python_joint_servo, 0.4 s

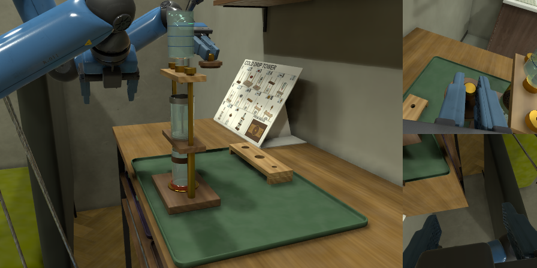R joints -2 -23 141 47 -109 111, 271 -54 254, -1 69 -72, -100 -1 0, 80. L joints -3 10 110 61 -90 124, 517 -2 331, 20 -89 -42, -98 -22 0, 16. Torso joints 845. Base. Camera 213 -787 378, 32 90 -29, 94 -34 0
right.servo_j([-0.035, -0.397, 2.453, 0.820, -1.897, 1.939])
right.gripper.move(0.080)
left.servo_j([-0.052, 0.178, 1.917, 1.065, -1.572, 2.157])
left.gripper.move(0.016)
torso.move(0.845)
base.move(0.000, 0.000, 0.000)

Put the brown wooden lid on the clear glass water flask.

left.servo_j([-0.100, 0.303, 2.071, 1.075, -1.680, 2.414])
left.gripper.move(0.000)
